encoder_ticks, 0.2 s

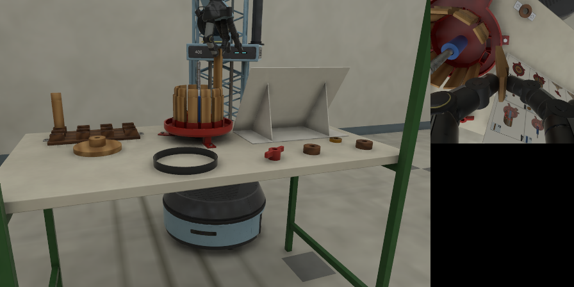R joints 30 19 46 128 -16 43 -122, 512 100 1059, -7 3 -100, -86 50 7, 4, tips 0 -15 175, 30 100 174, 0 12 177, -30 102 174. Torso joints 554. Base. Camera 1792 331 1063, -95 -17 -28, -19 98 2
2387,2261,2575,3504,1869,2539,655,4,0,-15,175,30,100,174,0,12,177,-30,102,174,554,0,0,2048

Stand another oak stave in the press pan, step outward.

2341,2325,2529,3518,1801,2476,697,0,0,-5,171,30,100,174,0,-3,170,-30,109,169,554,0,0,2048
